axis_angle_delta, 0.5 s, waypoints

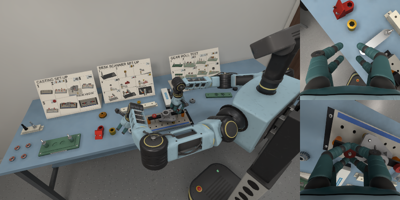R 442 107 940, 0 0 -100, 6 100 0, 0, tips 20 -4 129, 19 7 129, -19 5 129, -19 -7 130. L 519 468 982, 45 23 -86, 46 -89 0, 30, tips 18 23 131, 19 -23 131, -19 -23 132, -19 23 131. Base. Camera -106 648 1740, 63 -39 -67, -59 -81 -9

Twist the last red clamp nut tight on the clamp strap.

right position: -0.1 0.0 0.2; rotation: 0.07 -0.04 1.00 3.7; gripper: 2.3; thumb: -0.1 -1.6 0.2; index: 0.0 1.3 0.2; middle: 0.0 1.6 0.2; ring: 0.0 -1.3 0.1
left position: -0.1 0.0 0.0; rotation: 0.88 -0.47 0.00 0.1; middle: 0.0 0.0 0.0; ring: 0.0 0.0 0.0
base: 0.0 0.0 0.0
